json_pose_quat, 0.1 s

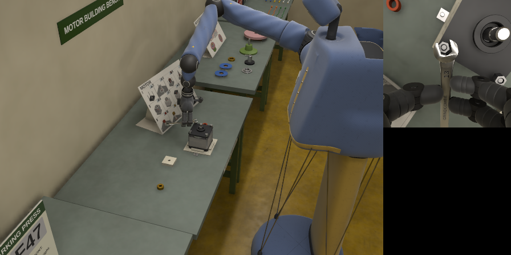R 698 -104 125, 8 -6 -100, -27 96 -8, 6, tips 0 -16 159, 15 12 160, -15 13 160. Base. Camera 417 1676 1319, 11 -82 -56, -99 -14 0
{"arm": {"position": [0.698, -0.104, 0.125], "rotation": [0.033, -0.136, 0.990, -0.035], "gripper": 0.006, "thumb": [0.000, -0.016, 0.159], "index": [0.015, 0.012, 0.160], "middle": [-0.015, 0.013, 0.160]}, "base": [0.000, 0.000, 0.000]}

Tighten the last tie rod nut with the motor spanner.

{"arm": {"position": [0.698, -0.104, 0.120], "gripper": 0.000, "thumb": [0.000, -0.005, 0.152], "index": [0.015, 0.003, 0.155], "middle": [-0.015, 0.004, 0.155]}}
